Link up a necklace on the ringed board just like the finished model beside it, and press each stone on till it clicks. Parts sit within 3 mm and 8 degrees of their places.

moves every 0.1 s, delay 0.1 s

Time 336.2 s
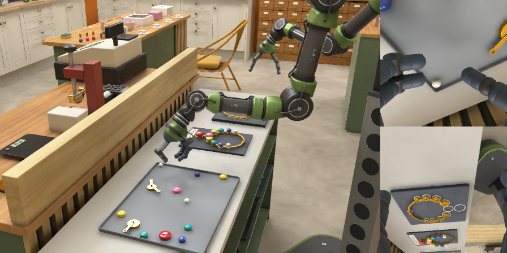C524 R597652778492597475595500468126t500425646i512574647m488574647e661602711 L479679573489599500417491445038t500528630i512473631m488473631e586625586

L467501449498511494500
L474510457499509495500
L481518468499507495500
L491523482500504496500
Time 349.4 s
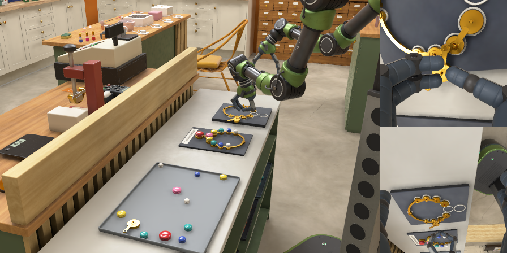C524 R597652779492597475595500468126t500425646i512574647m488574647e661602711 L560679704487594531580528446001t500511629i512492631m488492631e591620617

L500499497500503500500t500503500i500495500m500496500
L499499498502508501500t500506500i500493500m500493500
L499500498505514502500t500504500i500496500m500496500
L498500497506522504500t500508500i500492500m500492500
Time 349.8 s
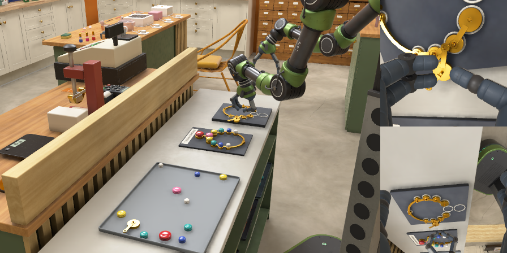C524 R597652779492597475595500468126t500425646i512574647m488574647e661602711 L560679703490593535573531439018t500518630i512483631m488483631e591620617

L497500496507528506500t500503500i500497500m500497500
L497499496506532508500t500506500i500493500m500493500
L496499496505534509500t500503500i500496500m500496500
L496499497502534511500t500507500i500493500m500493500
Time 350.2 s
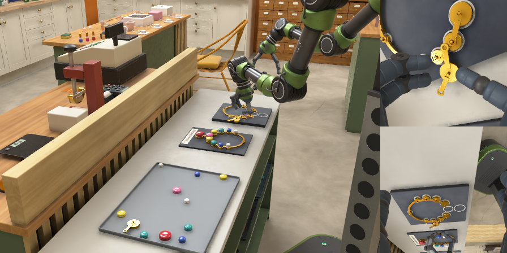C524 R597652779492597475595500468126t500425646i512574647m488574647e661602711 L559679702496590544547540421029t500524630i512477631m488477631e592621614

L497500497500535511500
L498499498498534512500
L498499498496534512500
L497499498495534513500
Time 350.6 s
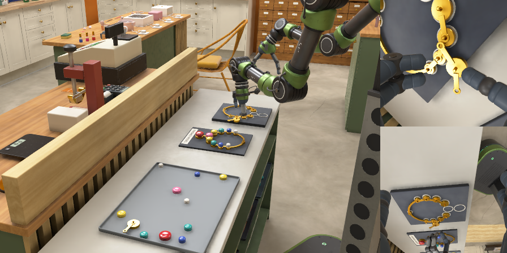C524 R597652779492597475595500468126t500425646i512574647m488574647e661602711 L557679702502591542500542409039t500529630i512473631m488473631e593621615

L497499498494534513500
L497499498493533513500
L497499498492533512500
L497499498491533512500
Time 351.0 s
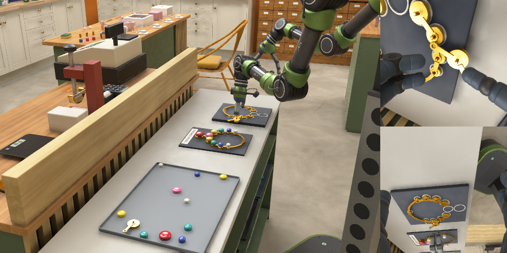C524 R597652779492597475595500468126t500425646i512574647m488574647e661602711 L556679701504594534463533413039t500529630i512473631m488473631e594621617

L497499498491534512500
L498499498491534511500
L498499498492534511500
L498499498492534510500
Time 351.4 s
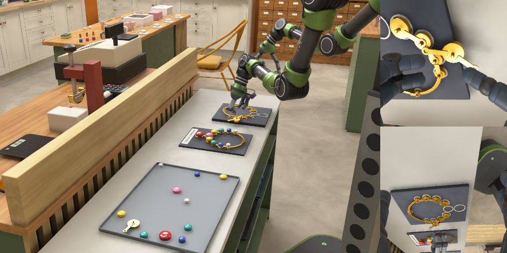C524 R597652779492597475595500468126t500425646i512574647m488574647e661602711 L555679701503598521424516437039t500529630i512473631m488473631e595621618

L498499498492534510500
L497499498492534509500
L498499498493534508500
L498499498494535507500
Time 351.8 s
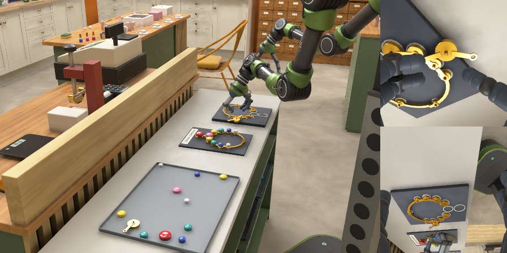C524 R597652779492597475595500468126t500425646i512574647m488574647e661602711 L554679700500599512405503468039t500529630i512473631m488473631e597621616

L498500497495535506500
L498502497495535505500
L498505497496535504500
L499509498496535502500
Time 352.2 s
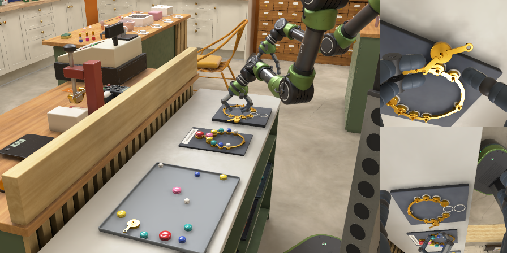C524 R597652779492597475595500468126t500425646i512574647m488574647e661602711 L554680700497600506401497510039t500529630i512473631m488473631e598623612

L499512499496533501500
L500512499496528500500
L500510499496522499500
L500506499497515499500
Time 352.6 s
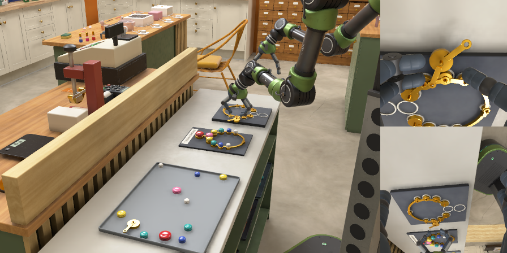C524 R597652779492597475595500468126t500425646i512574647m488574647e661602711 L553684699498600501410498544039t500529630i512473631m488473631e598624609

L500502500498509499500
hold
hold
hold
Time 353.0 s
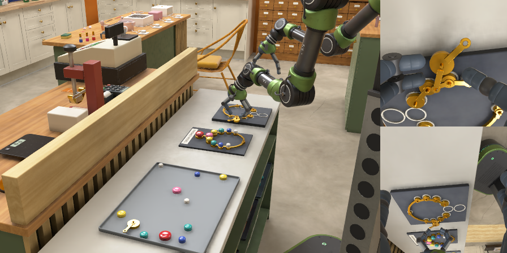C524 R597652779492597475595500468126t500425646i512574647m488574647e661602711 L553684700499600499414500551039t500529630i512473631m488473631e598624609

hold
hold
L500500498
hold
L500500498
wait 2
L500501499501500499500
L501503500503501498500
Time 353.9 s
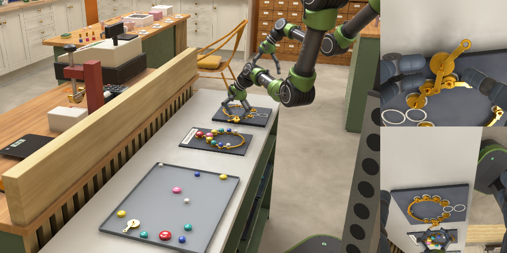C524 R597652779492597475595500468126t500425646i512574647m488574647e661602711 L553685699500600500414500551039t500529630i512473631m488473631e598624609

L501505501504501497500
L502505501505501497500
L501506501
L501506500503500499500
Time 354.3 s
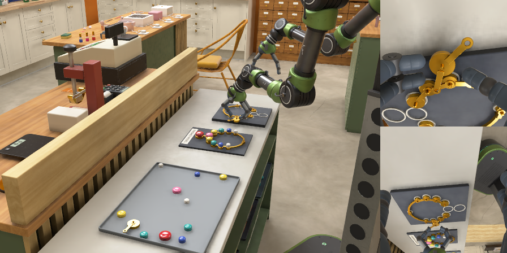C524 R597652779492597475595500468126t500425646i512574647m488574647e661602711 L554687700503600504415500552039t500529630i512473631m488473631e598624608

L501507500
L501507500
L500507500501500499500
L500505500
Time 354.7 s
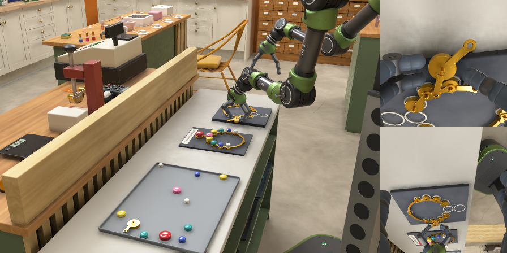C524 R597652779492597475595500468126t500425646i512574647m488574647e661602711 L554690701504600506414500552039t500529630i512473631m488473631e598624607

L500504499
L500503499
hold
L500501499
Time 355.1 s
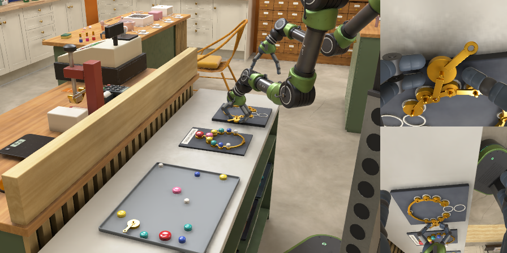C524 R597652779492597475595500468126t500425646i512574647m488574647e661602711 L554691701504600506414500552039t500529630i512473631m488473631e598624608

hold
L501501499
hold
L501502499
L500499499
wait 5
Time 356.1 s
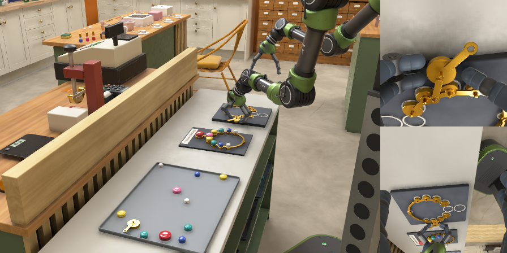C524 R597652779492597475595500468126t500425646i512574647m488574647e661602711 L554691701504600506414500552039t500529629i512473631m488473631e598624608

L501500499
hold
Lt500495500i500505500m500505500
hold
Lt500495500i500505500m500505500
Lt500495500i500505500m500505500
Lt500495500i500505500m500505500
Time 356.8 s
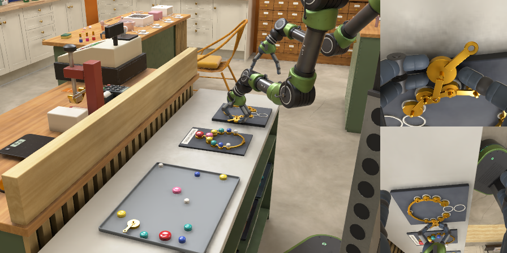C524 R597652779492597475595500468126t500425646i512574647m488574647e661602711 L554691701504600506414500552028t500523629i512478631m488478631e598624608

Lt500498500i500505500m500505500
L500501499i500501499m500501499
Lt500497498i500502498m500502498
L500501499t500494497i500503498m500503498
L500500499i500504498m500504498
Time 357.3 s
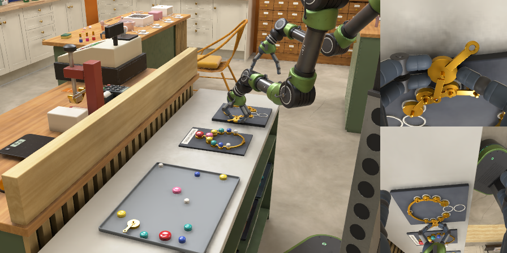C524 R597652779492597475595500468126t500425646i512574647m488574647e661602711 L554691701504600506415500552025t500522629i512479631m488479631e598624608

hold
hold
L501500499
hold
hold
L500501499
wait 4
L500500499
L500499499
L500496499499500501500
L500492499498500501500
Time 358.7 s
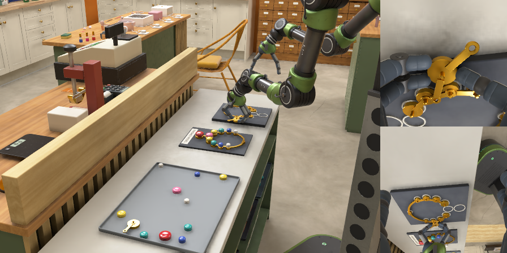C524 R597652779492597475595500468126t500425646i512574647m488574647e661602711 L554691701504600506414500552025t500522629i512479631m488479631e598624608

L501487500496500502500
L501484500495500502500
L504485502495498502500
L507488505496495501500
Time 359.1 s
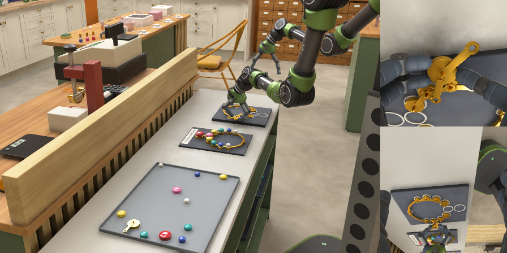C524 R597652779492597475595500468126t500425646i512574647m488574647e661602711 L554687701502600502415501552025t500522629i512479631m488479631e598623610

L511492508497492501500
L513496509498491500500
L514498510499490500500
L515499511500489500500
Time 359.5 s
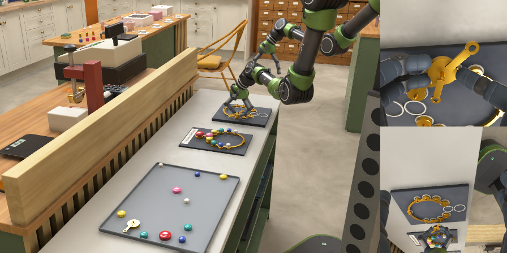C524 R597652779492597475595500468126t500425646i512574647m488574647e661602711 L558685704501600498410502544025t500522629i512479631m488479631e598622614

L515499511500489500500
L515499511500489500500
L514500511500489500500
L514499512500489500500
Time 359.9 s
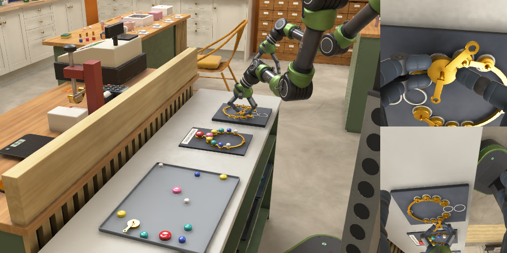C524 R597652779492597475595500468126t500425646i512574647m488574647e661602711 L563685708501600498405502530025t500522629i512479631m488479631e598620619

L514499511500489500500
L515499511500489500500
L514499510500489500500
L514499510500489500500
